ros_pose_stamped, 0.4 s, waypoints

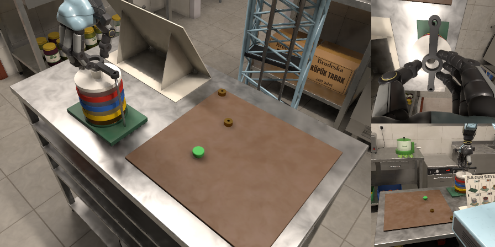R 825 -247 234, 1 -1 -100, 99 -15 1, 51, tips 0 -40 176, 30 17 177, 0 34 178, -30 18 178. Base. Camera 1326 393 718, -60 -40 -69, -55 84 -1
pose: {position: {x: 0.8249, y: -0.2470, z: 0.2337}, orientation: {x: 0.758, y: 0.653, z: 0.001, w: 0.007}}
gripper: {position: 0.0509}
thumb: {thumb_x: 0.0000, thumb_y: -0.0398, thumb_z: 0.1759}
index: {index_x: 0.0303, index_y: 0.0171, index_z: 0.1774}
middle: {middle_x: 0.0000, middle_y: 0.0345, middle_z: 0.1781}
ring: {ring_x: -0.0303, ring_y: 0.0184, ring_z: 0.1783}
base: {forward: 0.0000, left: 0.0000, turn_left: 0.000}

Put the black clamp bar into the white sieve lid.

pose: {position: {x: 0.8236, y: -0.2469, z: 0.2274}, orientation: {x: 0.758, y: 0.653, z: 0.001, w: 0.008}}
gripper: {position: 0.0366}
thumb: {thumb_x: 0.0000, thumb_y: -0.0287, thumb_z: 0.1738}
index: {index_x: 0.0303, index_y: 0.0131, index_z: 0.1754}
middle: {middle_x: 0.0000, middle_y: 0.0279, middle_z: 0.1769}
ring: {ring_x: -0.0303, ring_y: 0.0126, ring_z: 0.1764}
base: {forward: 0.0004, left: 0.0000, turn_left: 0.000}
